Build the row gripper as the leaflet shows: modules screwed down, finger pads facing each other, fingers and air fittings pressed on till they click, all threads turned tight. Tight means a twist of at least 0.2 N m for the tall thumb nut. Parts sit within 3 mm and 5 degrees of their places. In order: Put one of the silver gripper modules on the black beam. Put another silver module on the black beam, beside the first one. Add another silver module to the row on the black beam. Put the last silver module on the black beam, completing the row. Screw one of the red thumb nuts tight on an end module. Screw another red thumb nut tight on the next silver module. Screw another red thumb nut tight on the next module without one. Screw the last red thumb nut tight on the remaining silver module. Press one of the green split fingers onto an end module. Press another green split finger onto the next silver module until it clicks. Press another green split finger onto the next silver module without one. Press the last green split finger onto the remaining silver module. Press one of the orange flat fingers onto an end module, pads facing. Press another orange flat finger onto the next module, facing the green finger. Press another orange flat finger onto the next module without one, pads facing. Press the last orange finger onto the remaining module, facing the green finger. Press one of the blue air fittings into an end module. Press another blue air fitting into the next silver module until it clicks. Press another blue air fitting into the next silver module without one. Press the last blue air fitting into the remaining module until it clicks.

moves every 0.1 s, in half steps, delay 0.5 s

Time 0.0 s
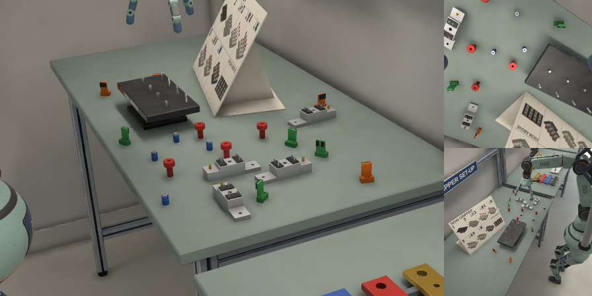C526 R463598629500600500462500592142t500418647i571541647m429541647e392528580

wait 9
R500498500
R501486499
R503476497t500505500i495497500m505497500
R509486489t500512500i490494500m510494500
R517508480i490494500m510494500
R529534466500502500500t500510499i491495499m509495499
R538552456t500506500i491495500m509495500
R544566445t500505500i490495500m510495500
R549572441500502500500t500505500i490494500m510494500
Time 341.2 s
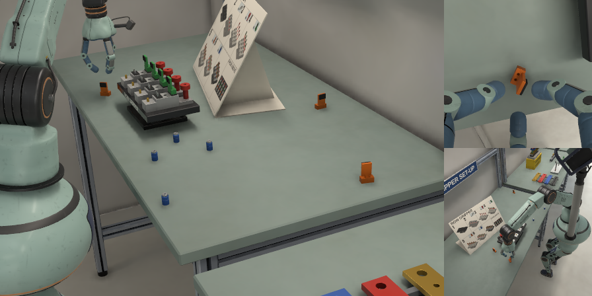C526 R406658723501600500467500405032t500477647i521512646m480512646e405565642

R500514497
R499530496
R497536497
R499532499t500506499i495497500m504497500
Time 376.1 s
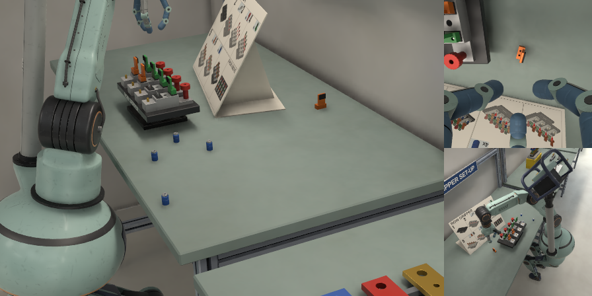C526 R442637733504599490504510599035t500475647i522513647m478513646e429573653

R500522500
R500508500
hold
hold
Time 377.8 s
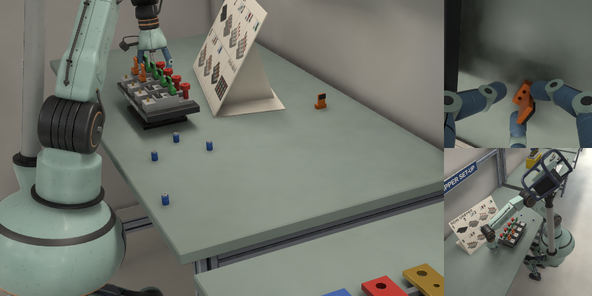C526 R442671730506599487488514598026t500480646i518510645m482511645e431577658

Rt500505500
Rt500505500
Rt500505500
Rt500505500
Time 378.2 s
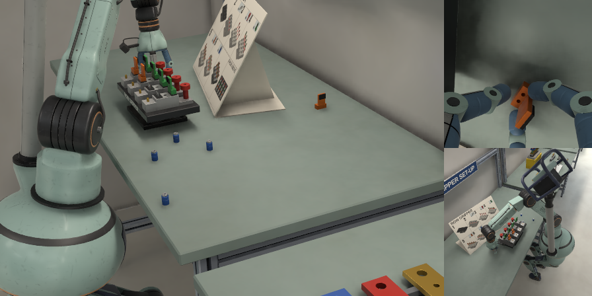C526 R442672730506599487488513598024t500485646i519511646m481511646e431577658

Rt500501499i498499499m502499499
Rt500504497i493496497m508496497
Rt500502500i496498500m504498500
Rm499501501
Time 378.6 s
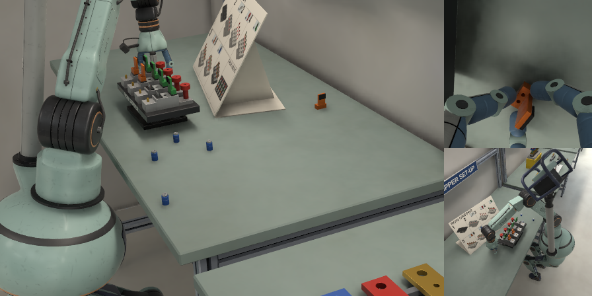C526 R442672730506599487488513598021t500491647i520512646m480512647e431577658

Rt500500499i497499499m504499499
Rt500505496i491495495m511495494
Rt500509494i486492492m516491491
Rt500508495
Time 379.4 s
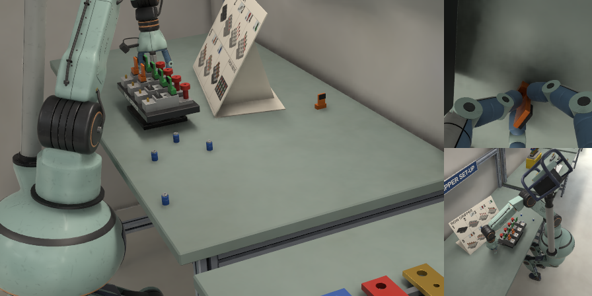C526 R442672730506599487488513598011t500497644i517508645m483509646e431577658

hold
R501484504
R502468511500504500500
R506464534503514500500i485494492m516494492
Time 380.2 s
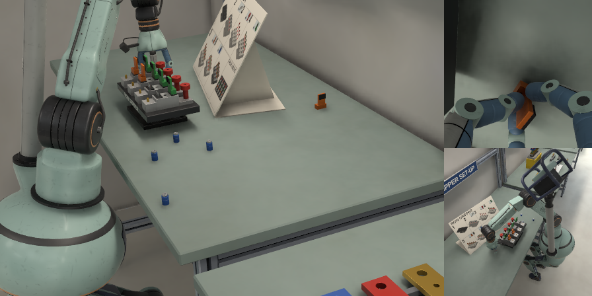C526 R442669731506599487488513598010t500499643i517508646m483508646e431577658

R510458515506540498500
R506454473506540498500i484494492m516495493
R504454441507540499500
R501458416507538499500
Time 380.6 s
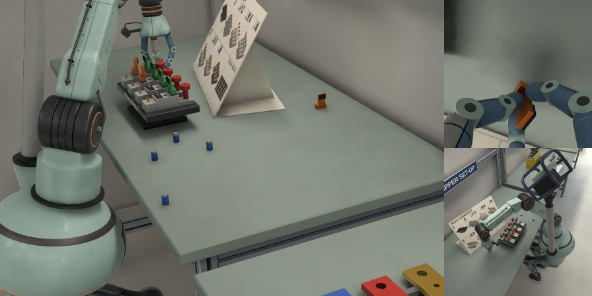C526 R445661744504599490508510599010t500499643i517508646m483508646e431585667

R499462402504534499500
R498466398503530500500
R496468399503528500500
R496468399503528500500t500505497m517495492
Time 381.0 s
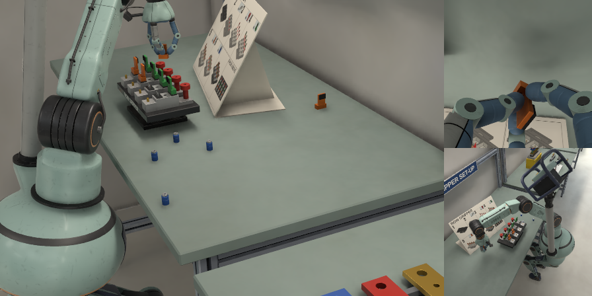C526 R446652744503600492536506593010t500499643i517508646m483508646e431580661

R495466398501528501500
R496466396501528501500
R498468398501528501500
R496468399501528501500
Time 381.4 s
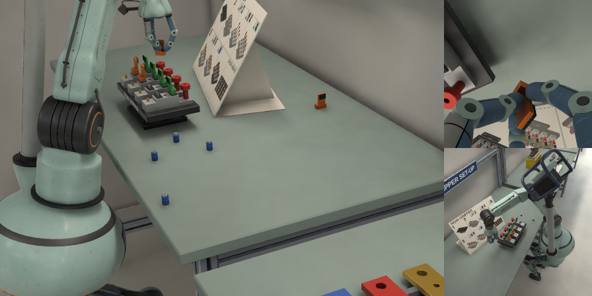C526 R446644723502600496559502581010t500499643i517508646m483508646e431565638

R496470399501528501500i483495491m517496492
R497480401501528501500
R497496406500526503500
R497524428499520501500
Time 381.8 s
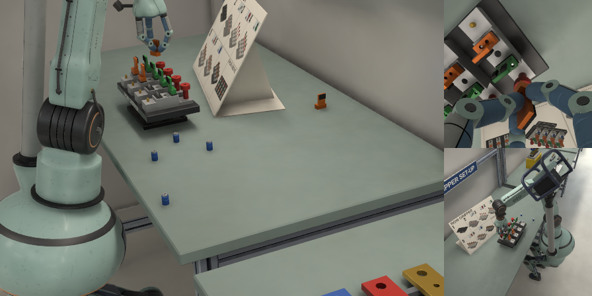C526 R445637701501600499575500567010t500499643i517508646m483509646e427557615

R497548452500514500500
R500550476
R501540492499502501500
R501522499
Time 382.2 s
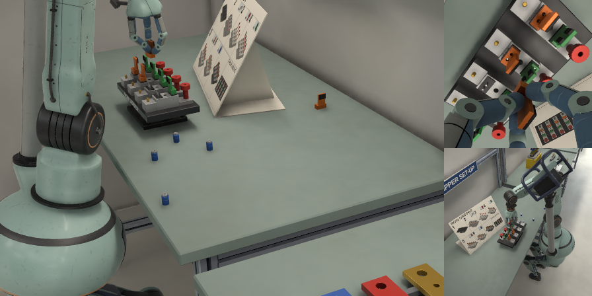C526 R444632679500600501587499549010t500499643i517508646m483509646e422555594

hold
hold
hold
R500502500t500504498i482496491
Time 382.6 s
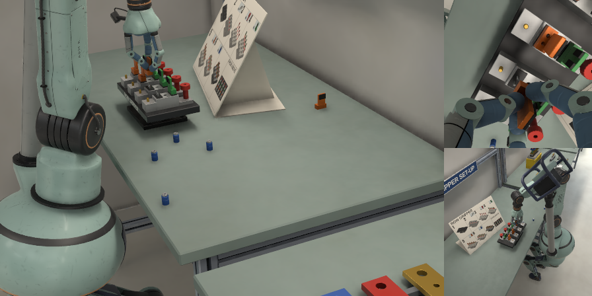C526 R444642670500600502591499541010t500499643i517508646m483509646e419555590

R499506499500502500500
R499508499501506499500
R499510499501506499500
R500510500501504499500
R500510500
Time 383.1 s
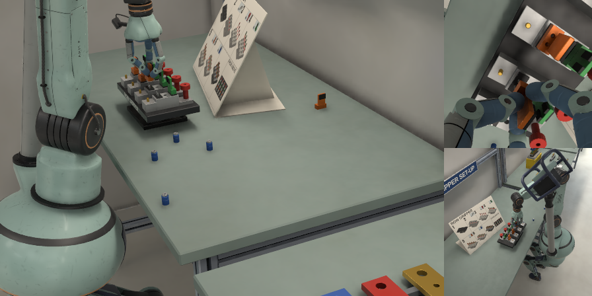C526 R444643670500600501591500541010t500499643i517508646m483509646e419555590

R500512500500502500500
R500512500
R500510500
R500506500t501503498i481496490
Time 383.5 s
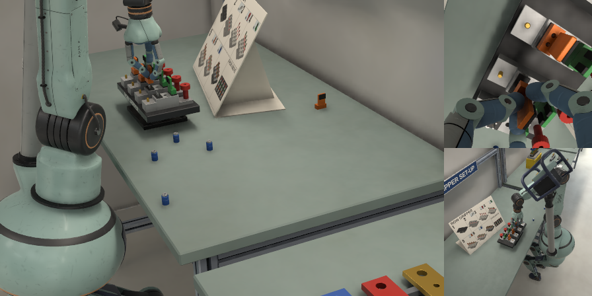C526 R444645669500600502592499538010t500499643i517508646m483509646e419555590

hold
hold
R500504500t501505498i479495489m519494490
R500510500t501505497i479495488m520494489
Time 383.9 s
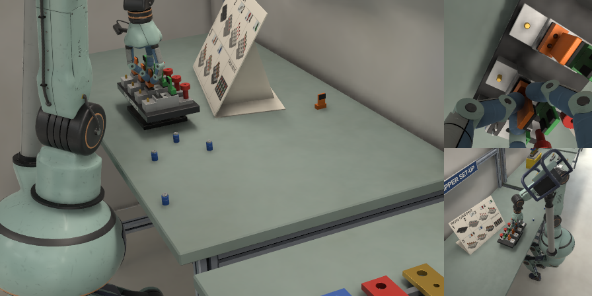C526 R444648669501600502593499537010t500499643i517508646m483509646e420555591

R500512500t501505497
R500514500t501504497m520494490
R500516500t500508495i483491491m517490490
R500516500
hold
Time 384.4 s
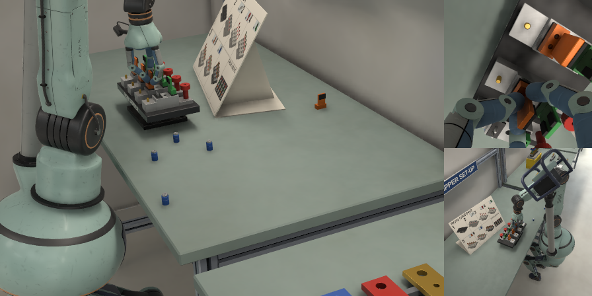C526 R444648669501600502593499537010t500499643i516509646m483509646e420555591

hold
R500518500
hold
hold
R500502500
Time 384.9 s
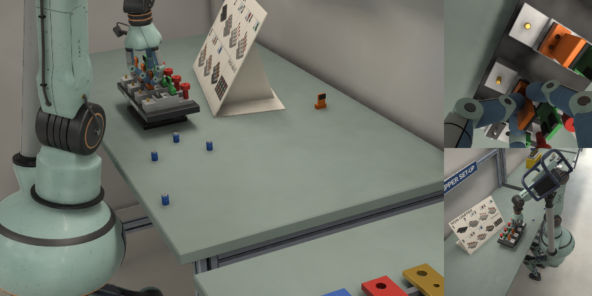C526 R444649669501600502593498537010t500499643i517508645m483509645e420555591

hold
R499498499
R499494499
R500490500
R500488500m517491491
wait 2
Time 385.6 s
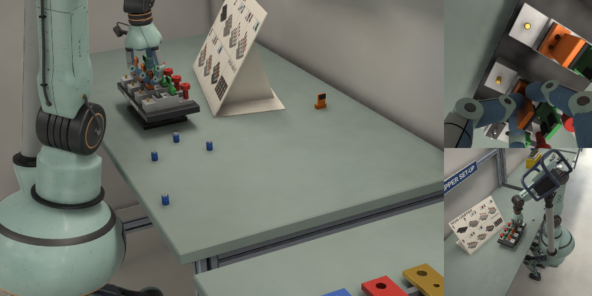C526 R444649669501600502593498537010t500499643i517508646m483509645e420555591

hold
R499492499t500504498i491496496m509496496
R499494499t500499500i500501500m500500499
Rt500497500i502502500m498502500
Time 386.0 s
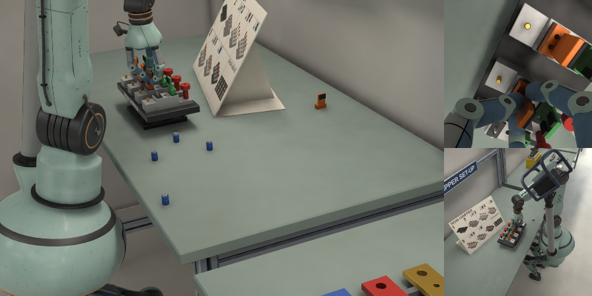C526 R444648669500600502593499537010t500499643i516508646m483508646e420555591

R500498500t500495500i504503500m496503500
Rt500484501i508506500m492506500
Rt500483502i508506500
Rt500485503i503503501m497503501
Rt500492502i497499501m503499501
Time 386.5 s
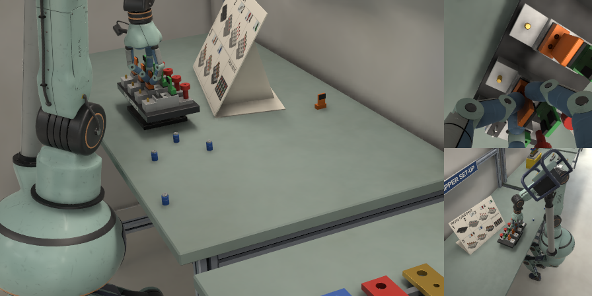C526 R444648669500600502593499537011t500498644i517508646m482508646e419555590

R500496500t500496501
R500480500m504498500
R500458500
R501430499
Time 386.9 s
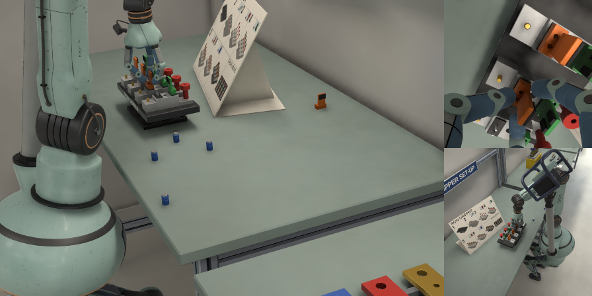C526 R444647669501600502593499537033t500483645i525513646m475513646e419555590

R506408498500502500500
R520402490500508500500
R538410482499514501500
R556434472499520501500
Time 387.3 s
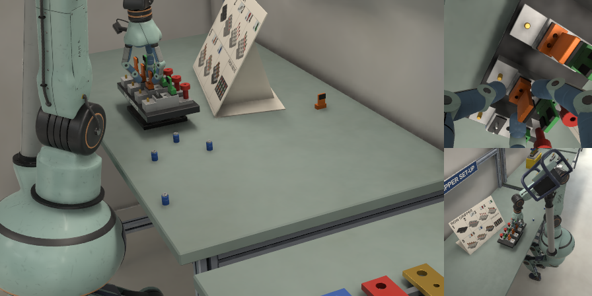C526 R444644669501600502593499537032t500477646i521511647m479512647e419556589

R566462469499522501500t500499500i500501499
R555482475499520499500
R541496483499514499500i500501500
R542500481499514499500
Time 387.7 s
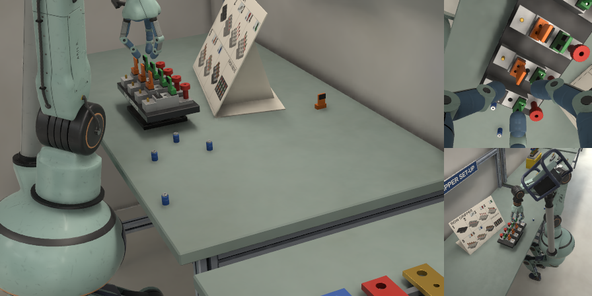C526 R447625668501600503594499534031t500477646i521511647m479512647e417556585

R554500479497520500500
R574500477499526501500
R593502479500534500500
R603502484499538499500
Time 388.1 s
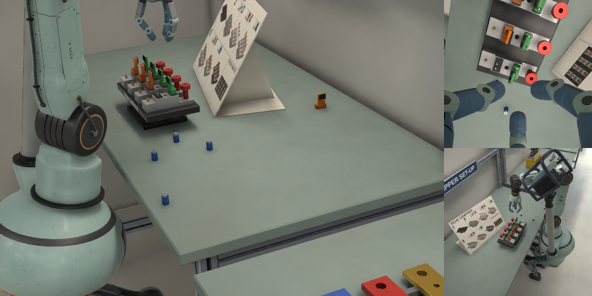C526 R459617662500600502598499520032t500476646i520512646m479512647e413555588

R608502489499538499500
R609502497499538499500
R608502501499540499500
R606502502499540499500
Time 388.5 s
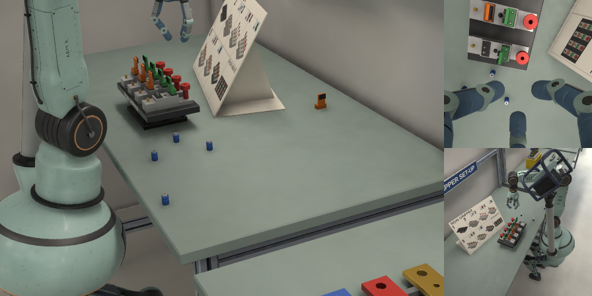C526 R472617658499600502600501503032t500476646i521512647m479512647e414554596

R606502505499540499500
R606502508499538499500
R604502509499538499500
R600502510499538499500
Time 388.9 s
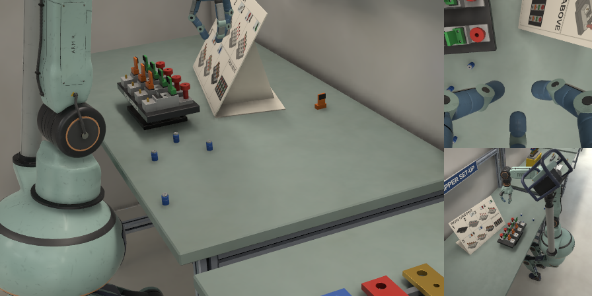C526 R495617656499600502597501475032t500476646i521512647m479512647e426556608

R597502513500540497500
R587502519500538497500
R574500523500536500500
R548502527500532500500
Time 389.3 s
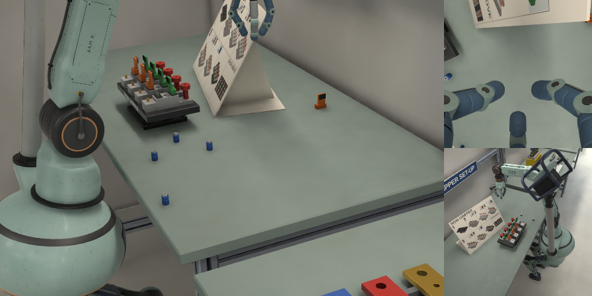C526 R518617657499600501585502448032t500476646i521512647m479512647e445563618

R525502528499526499500
R504502526499516499500
R496506525500510500500
R497528532500512500500
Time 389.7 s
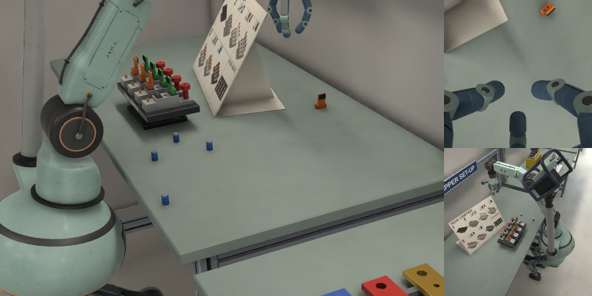C526 R538617660499600501567501425032t500476646i521512647m479512647e464576625

R505552541500514500500
R516578539500510500500
R529594530
R535602525501502499500
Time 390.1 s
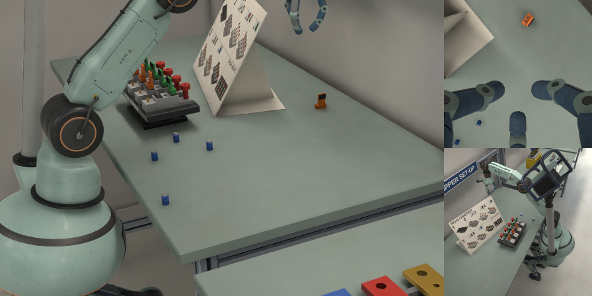C526 R542618666499600500553501415032t500476646i521512647m479512647e469582629

R538604522
R536598519
R533590516
R525570513
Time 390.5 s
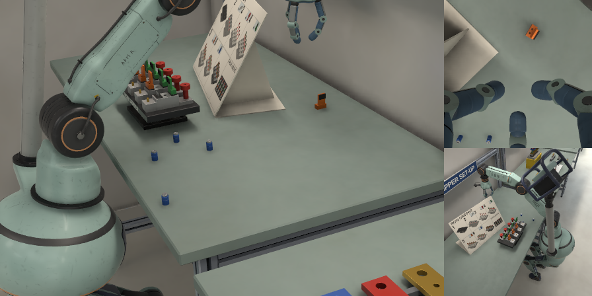C526 R544631674499600500546501411032t500476646i521512647m479512647e471586633

R516548509
R510522505
hold
R500500500
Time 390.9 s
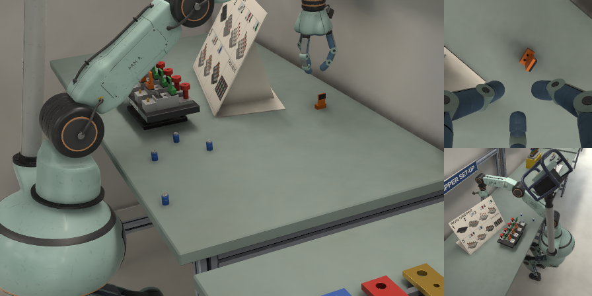C526 R552653678499600500546501411032t500476646i521512647m479512647e478595637

hold
R499502499
R496514496
R495526494
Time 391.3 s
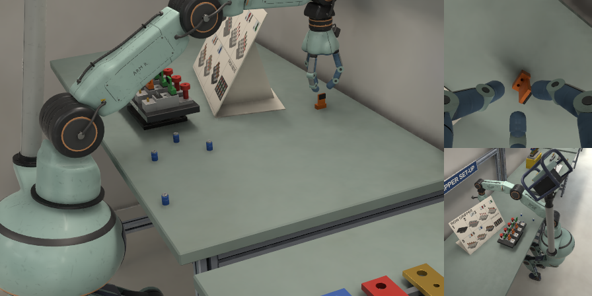C526 R556661680499600501546501411032t500476646i521512647m479512647e480599638

R496532496
R497534497t500505500i495497500m504498500
R499532499
R500528500m504498500
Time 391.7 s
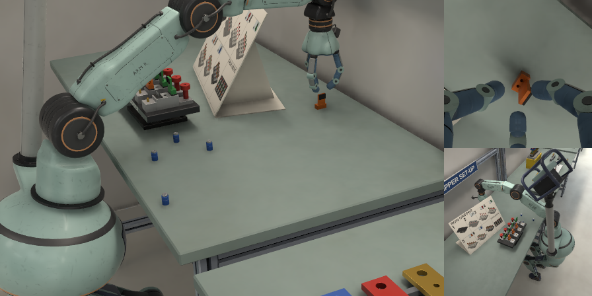C526 R555662680500600501546501411032t500476646i521512647m479512647e479598637

R500518500t500505500i499499499m501500500
Rt500505500i499500499
Rt500500499i497499499m502499499
Rt500501498i493496497m507497497
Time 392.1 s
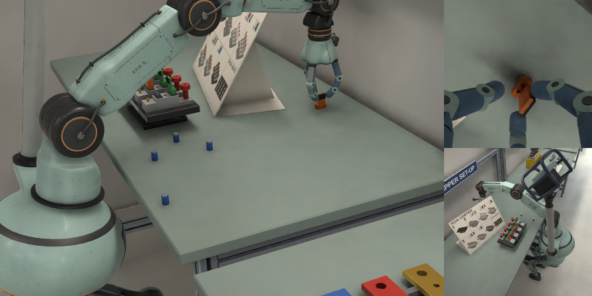C526 R555669679500600501546501411028t500478646i519511647m481511647e479598637

Rt500505497i488493495m512494495
Rt500510495i482491491m517491491
Rt500509496i482492491m517492491
hold
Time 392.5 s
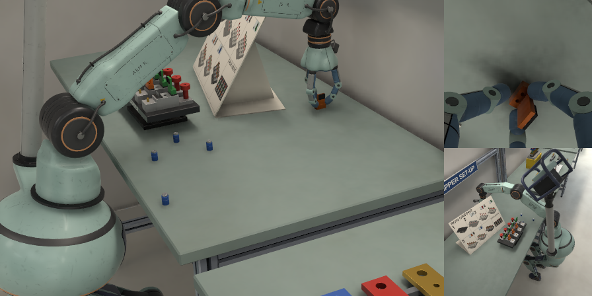C526 R555672679500600501546501411022t500484646i518510647m482510647e479598637

hold
hold
hold
R497480500
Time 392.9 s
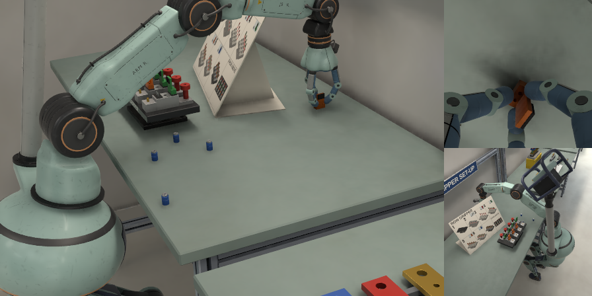C526 R555672679500600501546501411014t500490642i517504646m483505645e479598637

R496456498
R489430494
R481412490i483497492
R474400486
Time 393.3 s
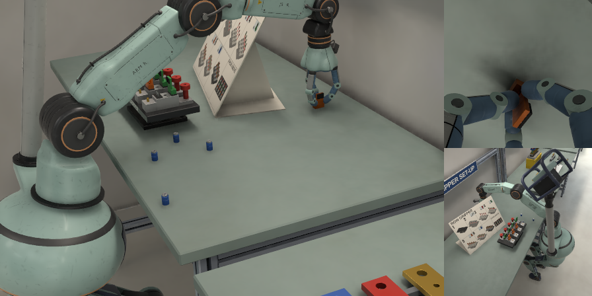C526 R555672679500600501546501411012t500493641i516503645m483504645e479598637

R473394484
R474394486499498501500
R477396483
R483406475499494501500
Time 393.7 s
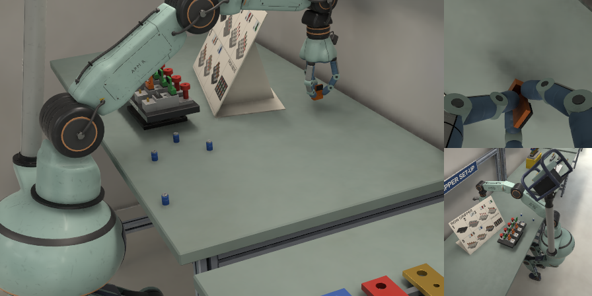C526 R553661678500600501546501411012t500493641i516503645m483504645e476593636

R491424465500488500500
R502452466500486500500i483498492
R506478471499488501500
R504496478499488501500
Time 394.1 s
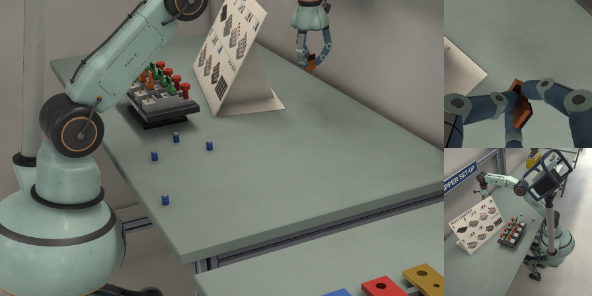C526 R547638675500600501547501412012t500493641i516503645m483504645e471586633

R496500477500484500500
R475500474500476500500
R456498475500468500500
R436498479501464499500
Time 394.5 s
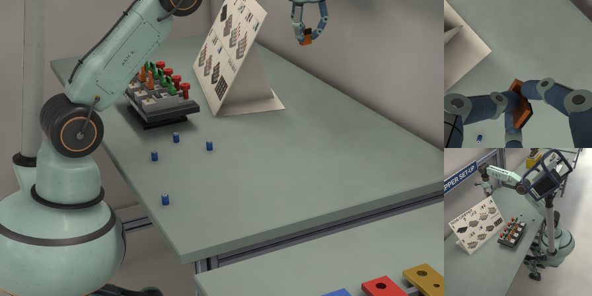C526 R546624668500600501554501416012t500493641i516503645m483504645e471584630

R423500483501462499500
R413498486500462500500
R410498489500462500500
R407498492500462500500
